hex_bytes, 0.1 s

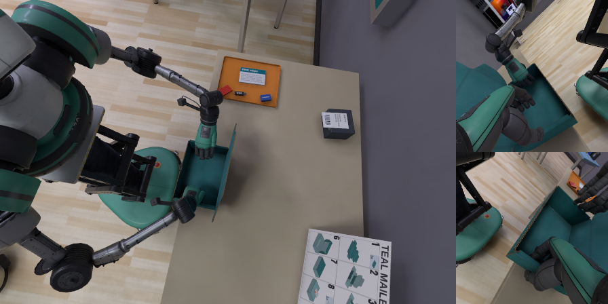R -104 957 110, -4 96 -27, 18 27 94, 8, tips 15 34 124, 21 55 125, 4 58 125, -13 55 122, -28 54 109. L -55 864 318, 1 100 0, 21 0 98, 49, tips 15 -15 124, 21 -78 125, 4 -80 125, -13 -79 121, -27 -84 109. Base. Camera 1756, 5 94 33, 100 -5 0

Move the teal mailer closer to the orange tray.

800800800800800800FFF80080080080080080080080080080080080080080080080E87A88F80080080080280182A8017F37E68018017EC800800800800800815804800800800
